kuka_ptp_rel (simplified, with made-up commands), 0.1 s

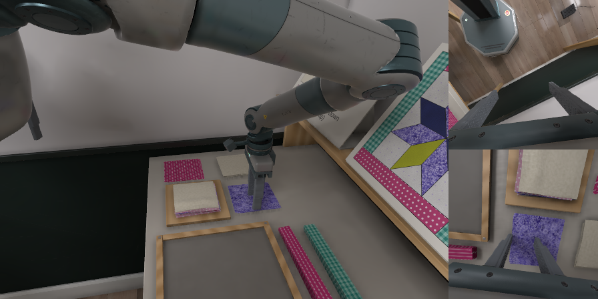R joints 60 62 -102 100 -113 55 -61, 471 -427 24, -1 1 -100, 95 30 0, 54. L joints 26 43 -34 128 56 -115 55, 443 276 194, 0 0 -100, 0 100 0, 128. Torso joints 854. Base. Camera -222 -438 598, 85 13 -51, 15 -99 1

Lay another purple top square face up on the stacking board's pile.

; hold
